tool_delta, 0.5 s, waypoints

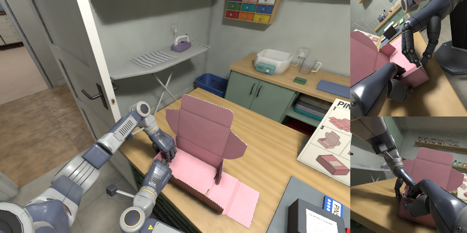R -74 572 370, -5 69 72, 53 -59 60, 0, tips 17 40 123, 20 53 124, 4 53 123, -12 51 121, -27 56 109. L -53 611 438, 0 100 0, -85 0 52, 12, tips 15 -37 123, 21 -63 125, 4 -65 125, -13 -67 121, -28 -64 109. Base. Head 14 40. Camera 1488, 0 65 76, 100 0 0

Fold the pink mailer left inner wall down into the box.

R494505508499499501500t498523490i498477487m501495497r500499500l500498500 L500500500500500500488t502496499i500503499m500502499r500500500l500501500 B500500500
